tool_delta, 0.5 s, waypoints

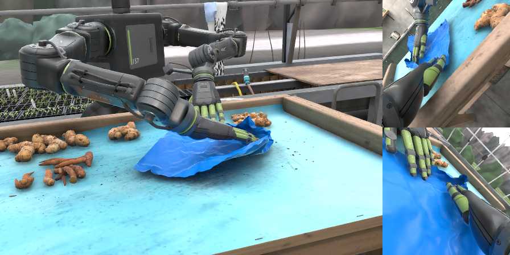R 46 308 679, 16 98 10, 85 -19 49, 28, tips 56 104 74, 27 141 99, 5 153 102, -16 143 99, -40 123 85. L 14 299 892, 1 100 -5, 0 5 100, 30, tips 55 -104 74, 26 -142 98, 3 -156 99, -17 -143 99, -39 -123 85. Camera 1181, -1 31 95, 100 5 0

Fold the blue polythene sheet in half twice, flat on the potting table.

R499509503499499507501t500500500i500500500m500500500r499500500 L500501501499500500499t500500501i501501501m501502503r500501500l500501501
